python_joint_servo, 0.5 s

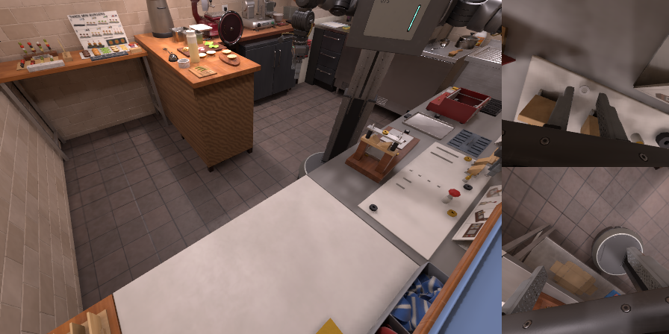R joints 120 51 -125 125 -71 10 -135, 431 -351 1186, 0 0 -100, -91 -42 0, 110. L joints 74 64 -124 71 -41 7 -4, 409 615 900, 0 0 -100, 96 -28 0, 32. Torso joints 939. Base. Camera 1477 -88 1580, -64 -30 -71, -44 90 0
right.servo_j([2.101, 0.888, -2.175, 2.179, -1.241, 0.166, -2.353])
right.gripper.move(0.110)
left.servo_j([1.287, 1.118, -2.166, 1.247, -0.719, 0.121, -0.062])
left.gripper.move(0.032)
torso.move(0.939)
base.move(0.000, 0.000, 0.000)

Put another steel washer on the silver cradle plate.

left.servo_j([1.245, 1.097, -2.161, 1.210, -0.686, 0.133, -0.062])
